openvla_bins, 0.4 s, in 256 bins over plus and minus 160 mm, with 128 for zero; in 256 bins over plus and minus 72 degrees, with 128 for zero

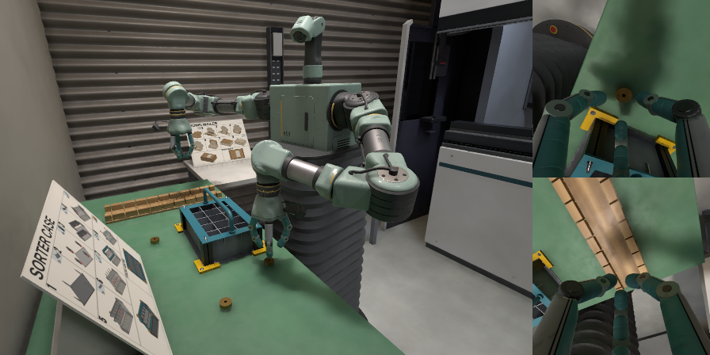R -340 -91 1173, 2 95 32, 45 -29 84, 14, tips 0 -15 147, 13 7 147, -13 7 146. L 10 181 769, 3 95 32, -4 32 -95, 44, tips 0 30 147, 26 -15 147, -26 -15 147. Base. Camera 472, -3 -95 -32

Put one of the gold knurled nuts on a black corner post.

128 128 128 128 128 128 25 128 128 128 128 128 128 128 128 128 128 129 128 128 128 128 80 128 128 128 128 128 128 128 128 128 128 128 128
